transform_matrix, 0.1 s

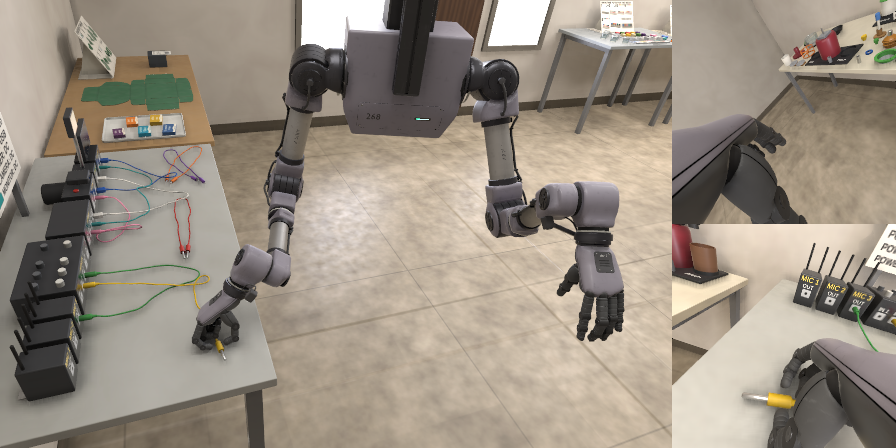R 420 -415 2, 32 13 -94, 22 -97 -6, 13, tips 15 27 108, 23 66 109, 5 43 74, -11 40 66, -27 38 59. L 522 322 262, 0 0 -100, -100 0 0, 96, tips 15 12 123, 26 -106 124, 5 -106 125, -16 -106 122, -40 -102 103. Base. Camera 1166 -198 897, -82 5 -57, 1 100 6
right matrix: 0.922 0.220 0.317 0.420 0.187 -0.973 0.131 -0.415 0.338 -0.062 -0.939 0.002; gripper: 0.013; thumb: 0.015 0.027 0.108; index: 0.023 0.066 0.109; middle: 0.005 0.043 0.074; ring: -0.011 0.040 0.066; little: -0.027 0.038 0.059
left matrix: 0.000 -1.000 0.000 0.522 -1.000 0.000 0.000 0.322 0.000 0.000 -1.000 0.262; gripper: 0.096; thumb: 0.015 0.012 0.123; index: 0.026 -0.106 0.124; middle: 0.005 -0.106 0.125; ring: -0.016 -0.106 0.122; little: -0.040 -0.102 0.103
base: 0.000 0.000 0.000

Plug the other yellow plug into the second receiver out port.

right matrix: 0.922 0.221 0.318 0.419 0.187 -0.973 0.132 -0.416 0.338 -0.062 -0.939 0.000; thumb: 0.016 0.027 0.108; index: 0.022 0.066 0.109; little: -0.027 0.038 0.060
left index: 0.026 -0.105 0.124
